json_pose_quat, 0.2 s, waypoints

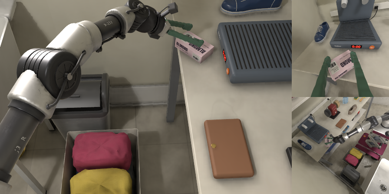R 583 704 957, 79 26 -56, 31 -95 0, 69. Camera 387 -91 1708, 2 59 -81, 100 -5 0
{"arm": {"position": [0.583, 0.704, 0.957], "rotation": [0.073, -0.872, -0.141, -0.464], "gripper": 0.069}}

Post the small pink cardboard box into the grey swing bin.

{"arm": {"position": [0.589, 0.707, 0.942], "rotation": [0.075, -0.871, -0.141, -0.464]}}
